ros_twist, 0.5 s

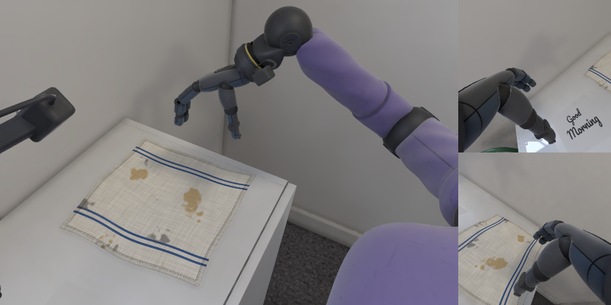R 525 -379 932, -2 25 -97, 100 10 0, 83, tips 17 -11 104, 26 92 107, 7 92 107. L 536 20 1077, 0 0 -100, -100 0 0, 83, tips 17 11 104, 26 -92 107, 7 -92 107. Camera 294 59 1324, 29 -68 -68, -89 -44 6

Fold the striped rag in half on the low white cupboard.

right_twist: {linear: {x: 0.104, y: 0.020, z: -0.041}, angular: {x: -0.11, y: 0.01, z: 0.02}}
right_gripper: {position: 0.083}
right_thumb: {thumb_x: 0.000, thumb_y: 0.000, thumb_z: 0.000}
right_index: {index_x: 0.000, index_y: 0.000, index_z: 0.000}
right_middle: {middle_x: 0.000, middle_y: 0.000, middle_z: 0.000}
left_twist: {linear: {x: 0.000, y: 0.000, z: 0.000}, angular: {x: 0.00, y: 0.00, z: 0.00}}
left_gripper: {position: 0.083}
left_thumb: {thumb_x: 0.000, thumb_y: 0.000, thumb_z: 0.000}
left_index: {index_x: 0.000, index_y: 0.000, index_z: 0.000}
left_middle: {middle_x: 0.000, middle_y: 0.000, middle_z: 0.000}
